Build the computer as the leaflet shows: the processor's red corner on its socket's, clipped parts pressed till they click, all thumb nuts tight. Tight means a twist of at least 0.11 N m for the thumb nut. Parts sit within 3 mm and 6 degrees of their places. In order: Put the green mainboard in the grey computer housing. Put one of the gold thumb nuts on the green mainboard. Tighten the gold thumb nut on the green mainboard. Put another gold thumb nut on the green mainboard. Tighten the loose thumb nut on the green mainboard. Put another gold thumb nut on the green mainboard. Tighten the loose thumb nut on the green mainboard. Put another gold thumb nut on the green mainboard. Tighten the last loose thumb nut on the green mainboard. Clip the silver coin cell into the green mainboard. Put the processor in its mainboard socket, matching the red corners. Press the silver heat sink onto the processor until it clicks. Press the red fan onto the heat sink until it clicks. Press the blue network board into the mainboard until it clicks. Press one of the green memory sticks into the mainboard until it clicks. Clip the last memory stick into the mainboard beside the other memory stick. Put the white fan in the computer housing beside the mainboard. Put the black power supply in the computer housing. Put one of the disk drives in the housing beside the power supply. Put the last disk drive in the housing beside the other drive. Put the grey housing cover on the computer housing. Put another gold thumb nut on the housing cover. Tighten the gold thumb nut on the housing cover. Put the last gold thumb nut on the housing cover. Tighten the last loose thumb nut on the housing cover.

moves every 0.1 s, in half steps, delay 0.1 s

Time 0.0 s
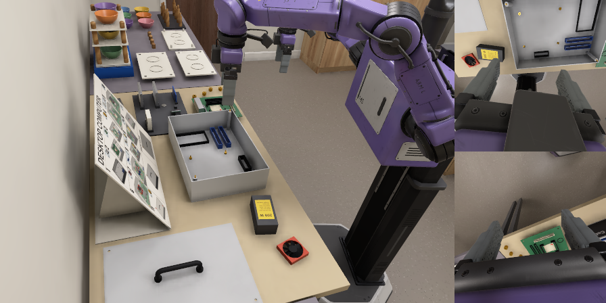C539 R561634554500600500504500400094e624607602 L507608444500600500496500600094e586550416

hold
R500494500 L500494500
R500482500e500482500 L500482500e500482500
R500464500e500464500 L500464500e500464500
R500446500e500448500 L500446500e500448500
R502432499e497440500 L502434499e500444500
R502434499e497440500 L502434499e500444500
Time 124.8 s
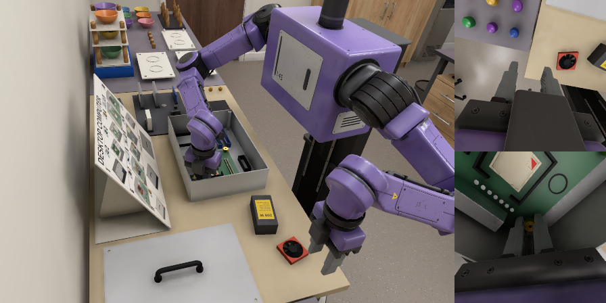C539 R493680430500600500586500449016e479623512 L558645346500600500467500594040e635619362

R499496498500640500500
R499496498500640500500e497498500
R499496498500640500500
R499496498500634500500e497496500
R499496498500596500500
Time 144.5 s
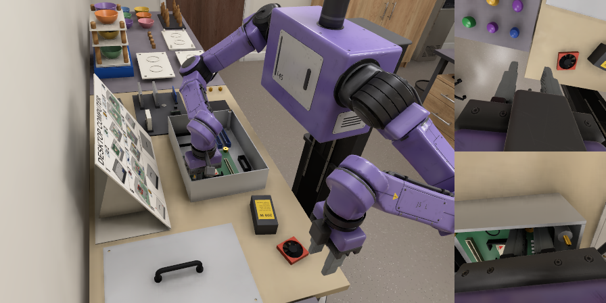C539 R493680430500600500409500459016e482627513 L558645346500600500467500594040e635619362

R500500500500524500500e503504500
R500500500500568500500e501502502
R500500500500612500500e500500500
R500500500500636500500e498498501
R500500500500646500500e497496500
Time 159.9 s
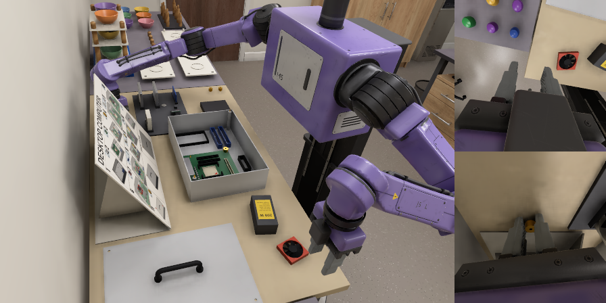C539 R416683490516595474585500553016e478613546 L558645346500600500467500594040e635619362

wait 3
R500476500
R500456500
R500440500
R500440500e497482512
R500458500
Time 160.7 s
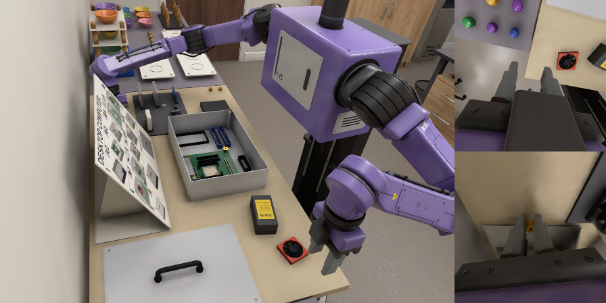C539 R416676490516595474585500553016e478610548 L558645346500600500467500594040e635619362

R500476500
hold
hold
hold
R499478506
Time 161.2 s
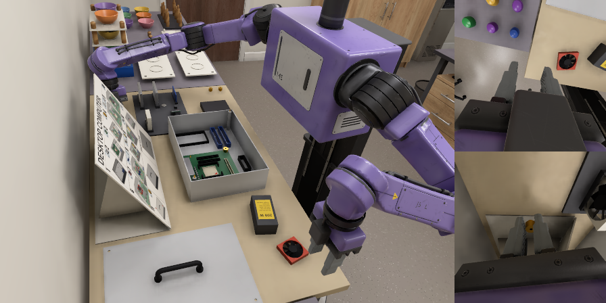C539 R416672490516595474585500553016e478610549 L558645346500600500467500594040e635619362

R501454512
R515422524
R537406535502502499500e524462564
R571414543502506499500e542460588
R603436544500508497500e562460603
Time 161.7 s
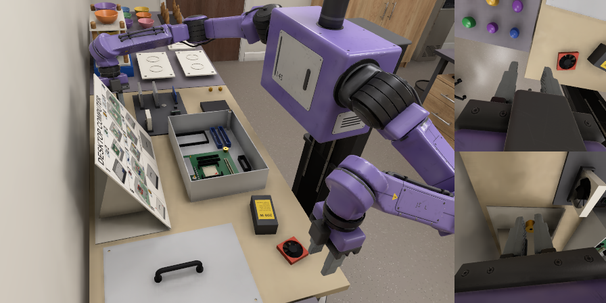C539 R420659495515595474585501552016e481604558 L558645346500600500467500594040e635619362

R626464527500508497500
R637482505499508498500
R638496472500508497500
R635500444499508496500
R626500421499508496500
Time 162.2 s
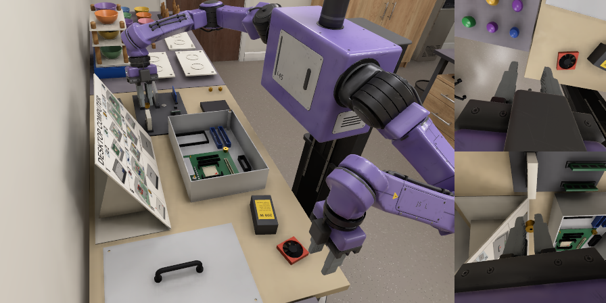C539 R446654495513595473589501546016e493596574 L558645346500600500467500594040e635619362

R620502410499510498500e500510497
R614502405499510498500e488522484
R613506403499510498500e480534472
R608516404499508498500
R604534408499506498500
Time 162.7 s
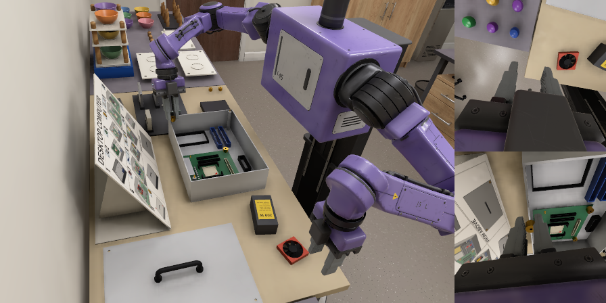C539 R470655477512595472592500540016e491600571 L558645346500600500467500594040e635619362

R580564427498506501500
R557588449
R530592473e502548479
R513578491
R504550499500500500500
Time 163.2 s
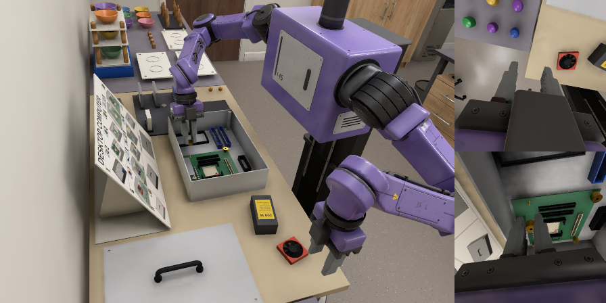C539 R481670466512595472593500538016e488609564 L558645346500600500467500594040e635619362

R501524502
hold
hold
hold
R498512501
R496522501
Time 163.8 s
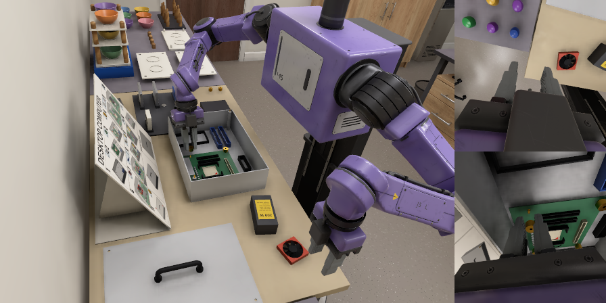C539 R481673466512595472593500538016e489611564 L558645346500600500467500594040e635619362

R496534501
R497534500
R500526500
R500514500
hold
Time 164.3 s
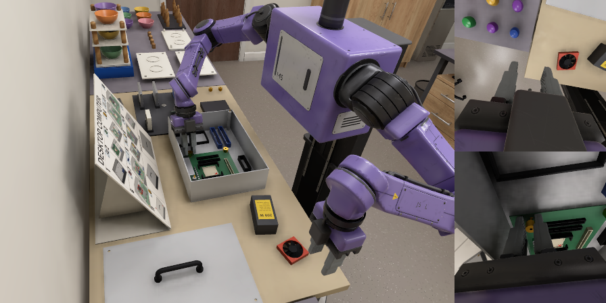C539 R481679466512595472592500538016e489612563 L558645346500600500467500594040e635619362

hold
hold
R499500498500500500515
R499500498500500500508
R500500500
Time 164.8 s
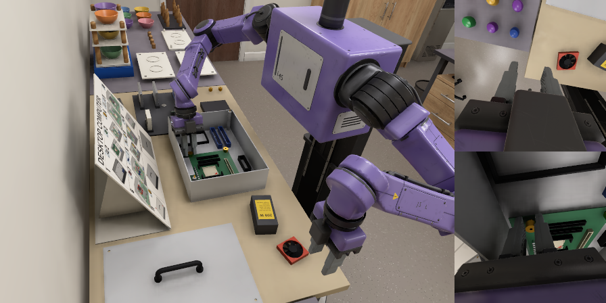C539 R481679466512595472592500538031e489613563 L558645346500600500467500594040e635619362

hold
hold
hold
R500500500503500500500
R500502500507500503500
R500502497515500507500
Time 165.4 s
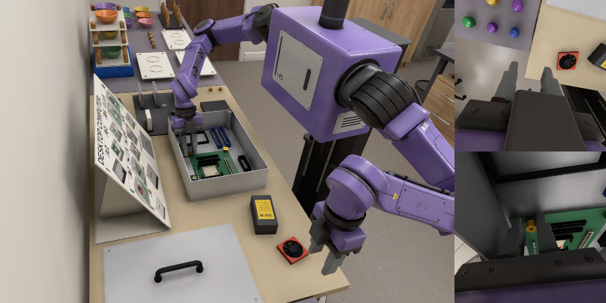C539 R481679466512595472592500538024e489612563 L558645346500600500467500594040e635619362

R502502496525500511500
R502502496532500514500e472520448
R502502496535500514500
R500502497532500514500
R500500497525500511500
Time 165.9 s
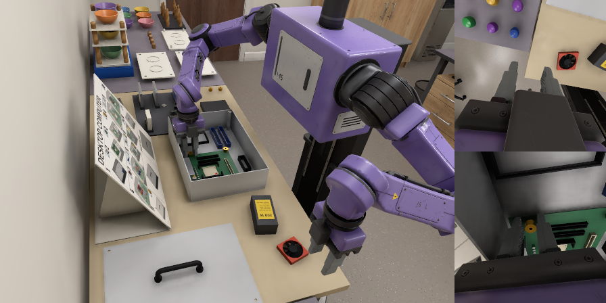C539 R481680466504599490592500538024e483616553 L558645346500600500467500594040e635619362

R500498500517500507500
hold
R500500500504500502500
hold
R500500500
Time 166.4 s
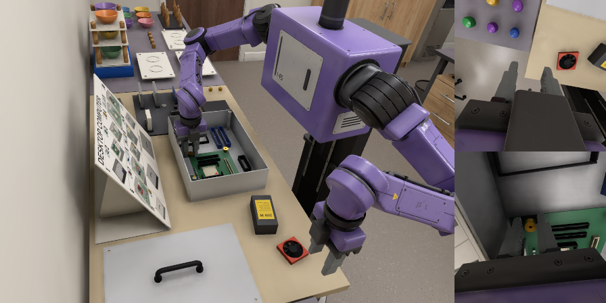C539 R481680465500600500592500538024e481616549 L558645346500600500467500594040e635619362

hold
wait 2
R500500500500494500500
R500500500500456500500e503506500
R500500500500414500500
R500500500500380500500e503504500
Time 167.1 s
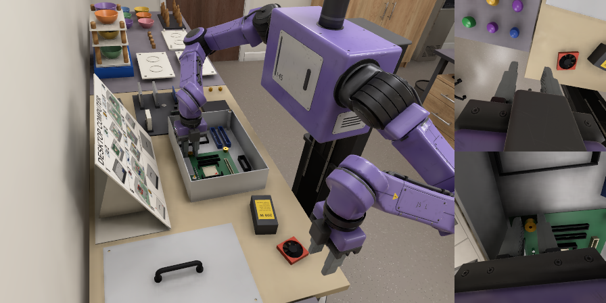C539 R481680465500600500588500548024e481616549 L558645346500600500467500594040e635619362

R500500500500366500500
R500500500500362500500e503504500
R500500500500362500500
R500500500500362500500e504506502
R500500500500360500500
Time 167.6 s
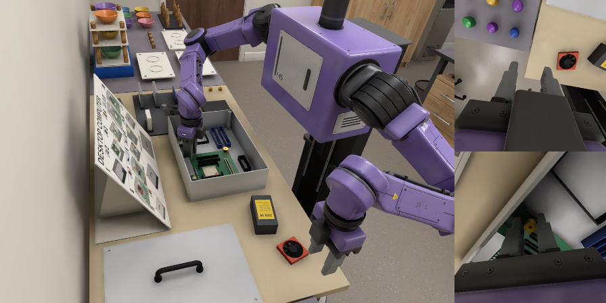C539 R481680465500600500513500599024e482617549 L558645346500600500467500594040e635619362

R501500502500360500500e504506502
R500500500500360500500
R500500500500360500500e504506502
R500500500500368500500
R500500500500404500500
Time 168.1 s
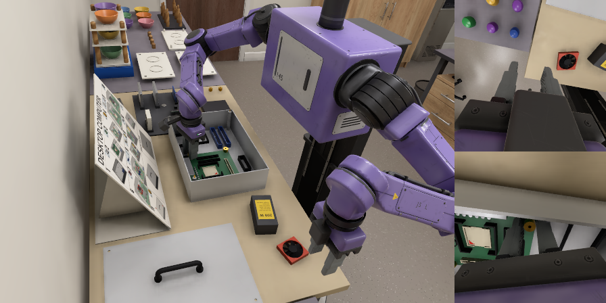C539 R481680465500600500425500566024e482617549 L558645346500600500467500594040e635619362

hold
hold
hold
hold
R500500500500500500476
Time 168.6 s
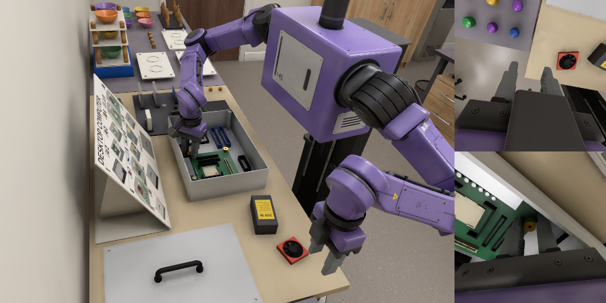C539 R481680465500600500408500539024e482617549 L558645346500600500467500594040e635619362

hold
hold
hold
R498500501500508500500
R498500501500544500500e503504500
R498500501500588500500
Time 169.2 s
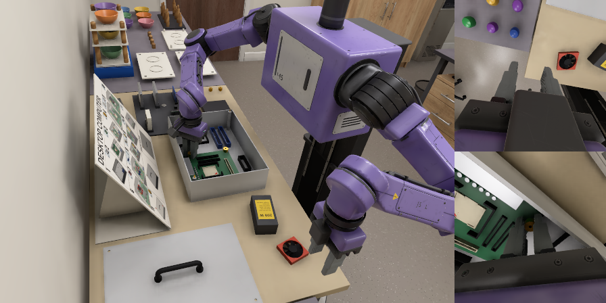C539 R481680465500600500409500540016e482617549 L558645346500600500467500594040e635619362

R498500501500622500500e503504500
R498500501500638500500
R498500501500642500500e501502502
R498500501500644500500
R498500501500644500500e500500500
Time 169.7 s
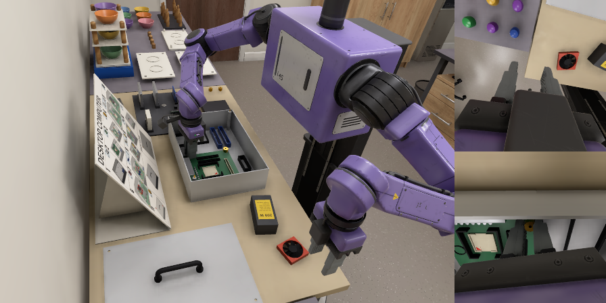C539 R481680465500600500470500596016e482617549 L558645346500600500467500594040e635619362

R498500501500644500500
R498500501500644500500e500500500
R498500501500644500500
R498500501500644500500e500500500
R498500501500644500500
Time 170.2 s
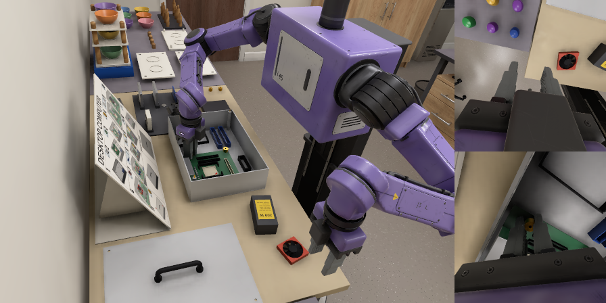C539 R481680465500600500565500576016e481616549 L558645346500600500467500594040e635619362

R498500501500644500500e502500499
R500500503500644500500
R500500503502644499500e502502499
R500500503502644499500
R500500503502644499500e500502500
